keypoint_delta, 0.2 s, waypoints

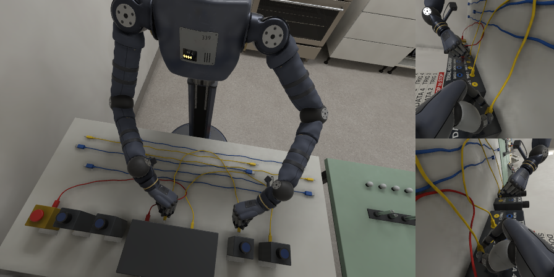R -103 808 114, -9 76 -64, 99 0 -14, 0, tips 16 36 124, 16 57 126, 6 45 63, -10 43 56, -22 41 51. L 178 807 75, -9 77 -63, 99 0 -14, 0, tips 15 -36 124, 16 -57 126, 6 -45 63, -10 -43 56, -22 -42 51. Base. Camera 850, 6 87 49, 100 -7 0

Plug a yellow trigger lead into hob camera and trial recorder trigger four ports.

R500499496495501500504501499t501510497i502490496m500500500r500500500l500500500 L498498495496502502505502501t501490497i502509496m500500500r500500500l500500500
